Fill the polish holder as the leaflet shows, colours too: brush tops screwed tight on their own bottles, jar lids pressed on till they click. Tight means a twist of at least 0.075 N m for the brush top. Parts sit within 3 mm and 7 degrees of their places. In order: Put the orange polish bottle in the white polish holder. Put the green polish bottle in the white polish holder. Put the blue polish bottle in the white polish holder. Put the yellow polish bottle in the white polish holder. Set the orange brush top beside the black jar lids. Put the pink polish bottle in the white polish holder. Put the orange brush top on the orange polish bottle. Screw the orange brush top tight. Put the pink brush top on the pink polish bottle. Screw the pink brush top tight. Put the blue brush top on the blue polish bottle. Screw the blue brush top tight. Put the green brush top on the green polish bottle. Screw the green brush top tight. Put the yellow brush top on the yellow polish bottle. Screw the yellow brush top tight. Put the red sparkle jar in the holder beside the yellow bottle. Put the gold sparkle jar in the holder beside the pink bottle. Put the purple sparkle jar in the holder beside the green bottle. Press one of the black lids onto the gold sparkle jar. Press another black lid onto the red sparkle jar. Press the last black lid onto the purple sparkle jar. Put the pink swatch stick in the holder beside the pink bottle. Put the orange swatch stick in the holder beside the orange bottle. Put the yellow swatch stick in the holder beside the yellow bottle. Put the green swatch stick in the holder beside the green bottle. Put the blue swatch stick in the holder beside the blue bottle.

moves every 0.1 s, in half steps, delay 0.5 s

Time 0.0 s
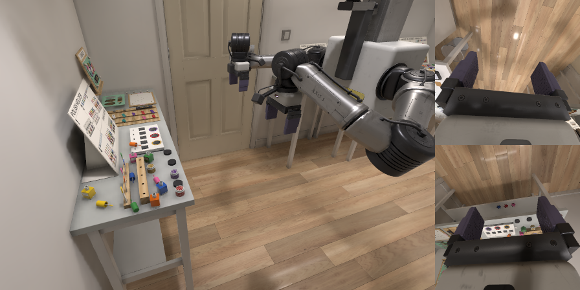C532 R522577503500600500534500406094e533566576 L548577411500600500466500594094e603565360

hold
B503500501
B510500502
B520500504
B530500506
B540500509
B548499510
B556499512
B561499513
B566498514
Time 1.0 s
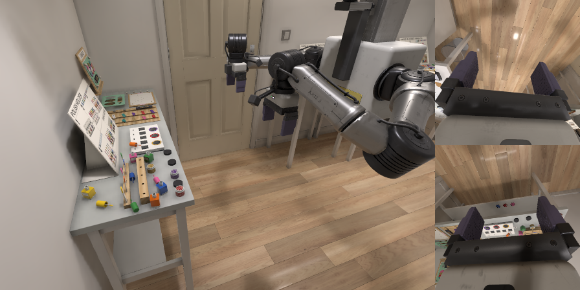C532 R516577499500600500536500407094e525566572 L543577407500600500465500594094e597565357

B568496514
B570496515
B570496515
B569495515
B566494514
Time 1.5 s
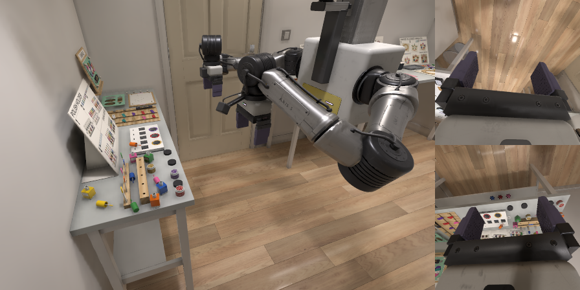C532 R488577483500600500540500408094e494566557 L518577392500600500461500592094e575565345

B561494513
B555494512
B547494511
B539495509
B530496506
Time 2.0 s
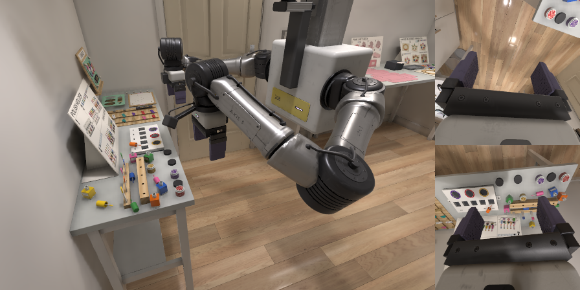C532 R450577462500600500545500411094e456566537 L486577373500600500455500589094e548565331

B521497504
B511498502
hold
hold
hold
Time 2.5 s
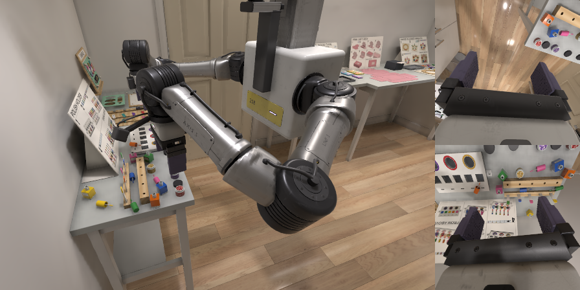C532 R429577450500600500548500412094e431566525 L468577363500600500452500588094e531565321

hold
hold
hold
hold
R503508490500502500460e498492499
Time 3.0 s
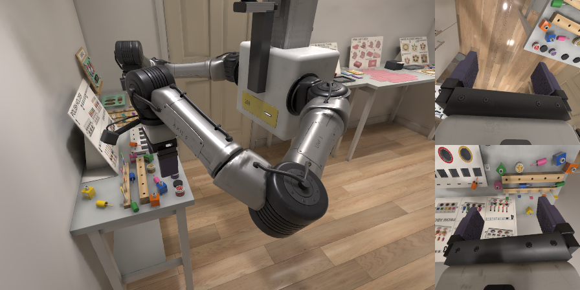C532 R429577450500600500548500412094e428566523 L468577362500600500452500588094e529565320

R508520478500504500460e497484497
R513534462500506500460e495480481
R518546450500508500460e494478469
R524558437500510500466e492474462
R525566428500510500500e492488450
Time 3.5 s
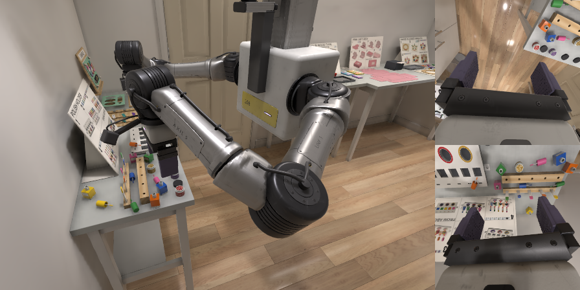C532 R429578449500600500548500412094e428565523 L468577362500600500452500588094e529565320

R527570426500510500500e495510434
R526570423497512500500
R526572423497512500500
R528570425500512500500
R528570425500512500500
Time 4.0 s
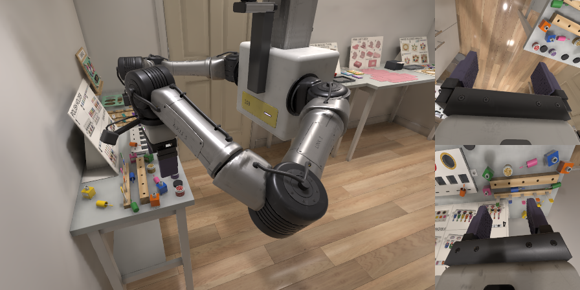C532 R433591435500600501541501409053e426560514 L467577362500600500452500588094e529566320

R528570425500512500500
R528570425497510500500
R527568426499510502500
R524562432500510500500e523528434
R521554440500510500500
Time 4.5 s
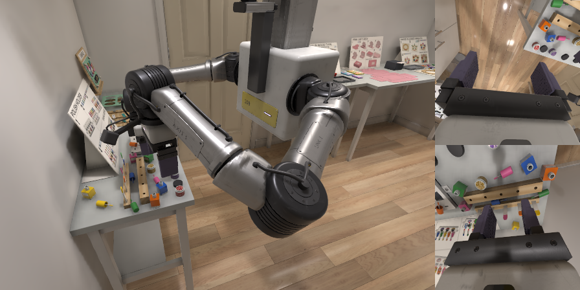C532 R441611413500600501530501404046e427569495 L467577362500600500452500588094e529565320

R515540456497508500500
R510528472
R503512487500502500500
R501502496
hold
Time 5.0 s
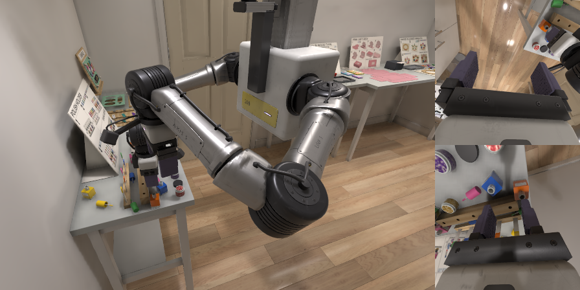C532 R446626397500600501521501402046e432578477 L467577362500600500452500588094e529565320

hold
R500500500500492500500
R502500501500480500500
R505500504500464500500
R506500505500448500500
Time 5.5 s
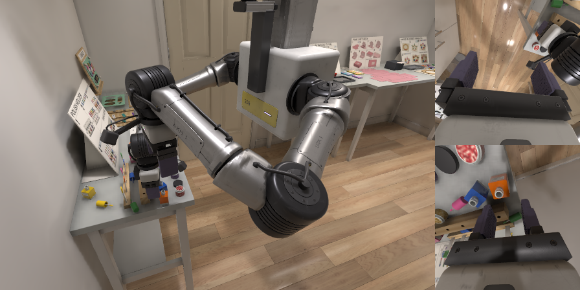C532 R448630393500600500519500402046e434580473 L467577362500600500452500588094e529565320

R507500504500438500500
R507500504500434500500
R509500505500432500500e495486503
R508500506500430500500e495484503
R508498506500430500500e496488502
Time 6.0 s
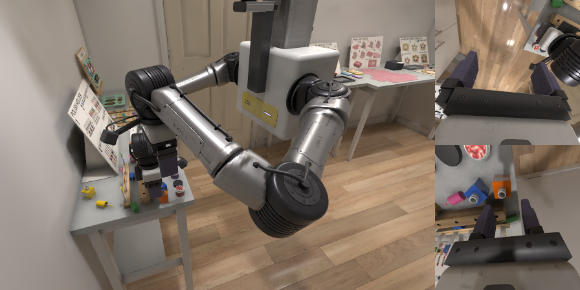C532 R449630393500600500548500412046e434580473 L467577362500600500452500588094e529565320

R509498505500430500500e496490505
R510500503500432500500e497490500
R509500505500432500500
R509500505501436498500
R506500505501442498500
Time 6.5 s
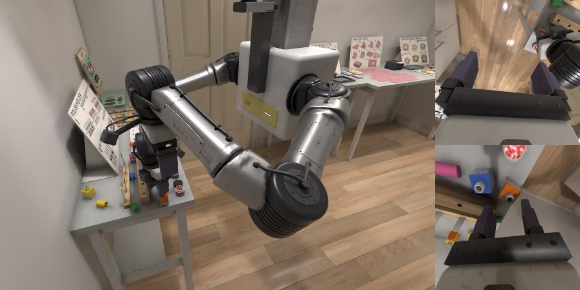C532 R451630395500600500587500452046e433577474 L467577362500600500452500588094e529565320

R504500501500456500500
R502500501500472500500
R502498501500486500500
hold
hold
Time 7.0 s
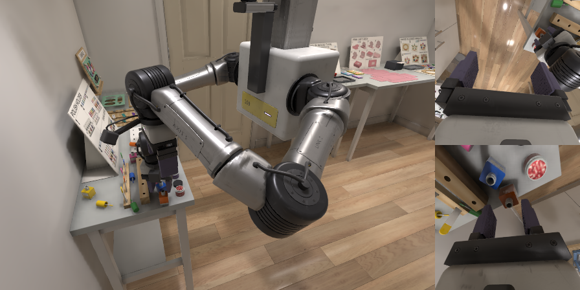C532 R453630396500600500600500509046e432575474 L467577362500600500452500588094e529565320

hold
R500510500
R500522500
R503538500
R502546501
R502542501
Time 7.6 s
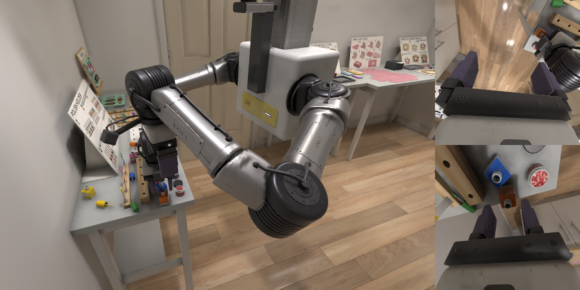C532 R453630396500600500598500522046e432574474 L467577362500600500452500588094e529565320

R500528500
R498514499
hold
hold
R500500500500502500478
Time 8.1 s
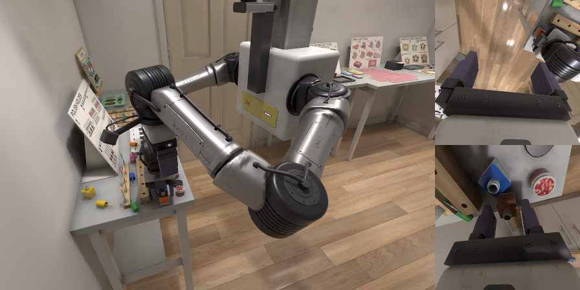C532 R454638396500600500598500522046e434579474 L468577362500600500452500588094e529565320

hold
hold
hold
hold
hold
hold
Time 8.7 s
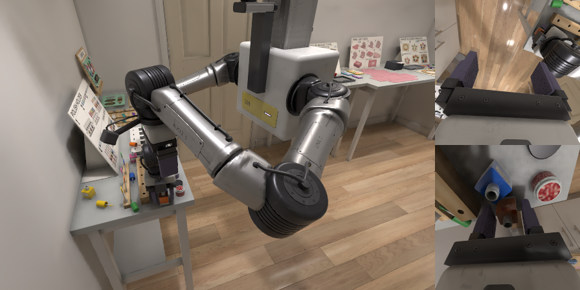C532 R453640396500600500598500521046e434581474 L467577362500600500452500588094e529565320

hold
hold
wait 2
R500500500500500500494
hold
hold
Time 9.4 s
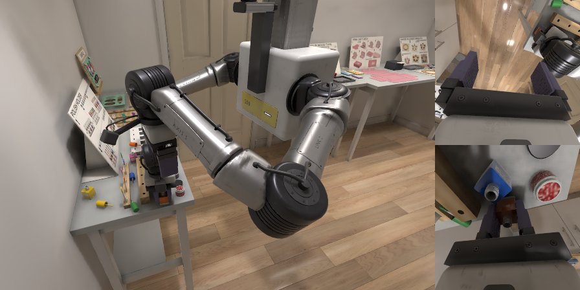C532 R453640396500600500598500521029e434581474 L467577362500600500452500588094e529565320

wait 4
R500486500
R500468503e493476502
R495440509e487460510
R489420520500498500500
R477420543
R466434570500496500500
R457460591
R453484601501496498500
R451498604501496498500e488490609
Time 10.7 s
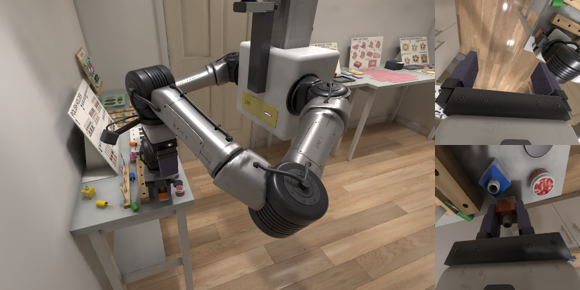C532 R453632397500600500598500521029e432574476 L468577362500600500452500588094e529565320

R451500604500496500500e495486607
R449500603500496500500e501486612
R449500603502496501500
R449500603502496501500
R450500602500496500500
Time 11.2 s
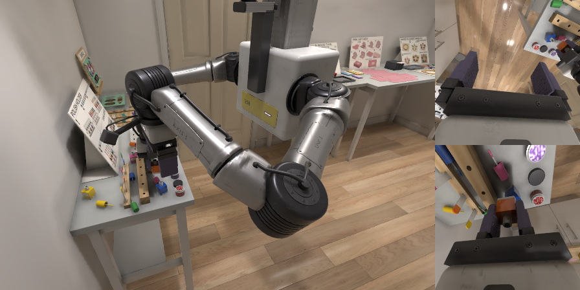C532 R442620421500600500597500525029e426568501 L468577362500600500452500588094e529565320

R451500604501496498500
R451500604501496498500
R450500602500496500500e536486592
R450502602500496500500e538484583
R450508602502496501500
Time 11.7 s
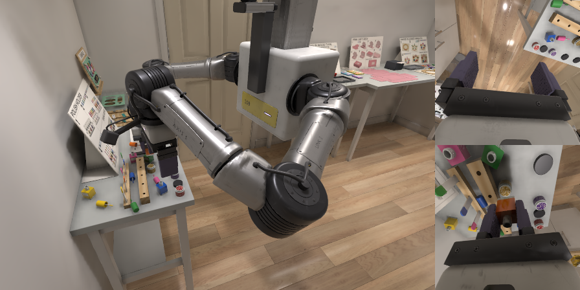C532 R429620448500600499596500528029e430565530 L467577362500600500452500588094e529565320

R453522596502496501500
R462544578500496500500
R472560557
R485556531
R495540512502500501500
